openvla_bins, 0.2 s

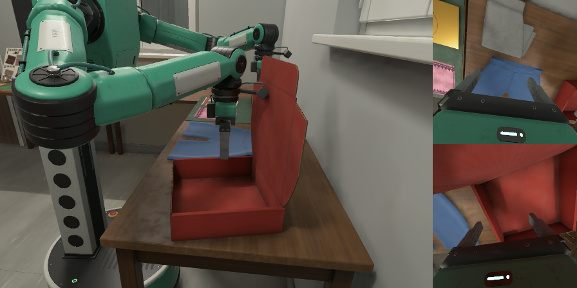R 20 3 712, -2 92 39, -1 39 -92, 106. L 171 -199 1048, -2 92 39, -1 39 -92, 106. Base. Camera 404, 2 -92 -39

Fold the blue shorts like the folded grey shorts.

117 124 138 128 130 129 229 125 136 118 128 130 129 232 128 128 128
